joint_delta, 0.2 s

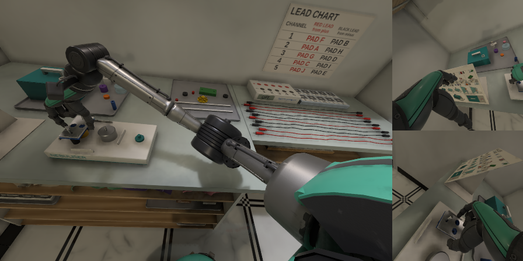R joints 75 6 -45 74 55 -80 -13, 608 69 893, 1 -1 -100, 50 86 -1, 39, tips 15 10 124, 15 84 125, 6 44 71, -10 39 62, -22 40 55. L joints 124 50 -69 80 78 -97 28, 590 287 1179, -1 0 -100, -100 -1 1, 96, tips 15 12 123, 21 -106 124, 4 -106 125, -13 -107 122, -28 -104 102. Torso joints 172. Base. Head -31 33. Camera 171 -45 1218, 58 -43 -69, -50 -86 11

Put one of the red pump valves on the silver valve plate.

R530495513498511470507501t500500500i500500500m500500503r500501503l501499504 L500500500501500500500500 B500500500
